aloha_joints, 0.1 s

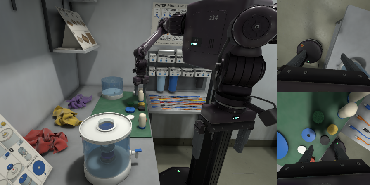R joints 84 119 -128 124 -51 -20 -11, 164 -440 903, 0 0 -100, -99 -13 0, 65. L joints 124 66 -135 123 -72 4 -148, 382 298 1048, 0 0 -100, 94 -33 0, 110. Torso joints 856. Base. Camera 726 469 1322, -48 -80 -36, -86 50 3
[2.162, 1.153, -2.356, 2.140, -1.250, 0.073, -2.575, 1.00, 1.465, 2.077, -2.227, 2.166, -0.891, -0.343, -0.187, 0.59, 0.856, 0.000, 0.000, 0.000]

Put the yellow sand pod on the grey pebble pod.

[2.162, 1.151, -2.356, 2.138, -1.250, 0.074, -2.575, 1.00, 1.435, 2.089, -2.313, 2.051, -0.748, -0.290, -0.314, 0.59, 0.856, 0.000, 0.000, 0.000]
